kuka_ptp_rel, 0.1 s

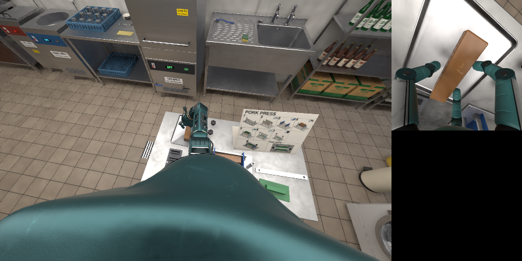R joints -8 33 49 41 -78 90, 546 134 53, 1 0 -100, 0 -100 0, 74, tips 0 -45 153, 39 22 152, -40 23 152. Torso joints 840. Base. Camera 95 11 866, 47 8 -88, 17 -99 0

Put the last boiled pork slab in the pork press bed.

PTP_REL {A1 0.00, A2 -0.03, A3 0.06, A4 0.00, A5 -0.02, A6 0.02}
GRIP(74.1)
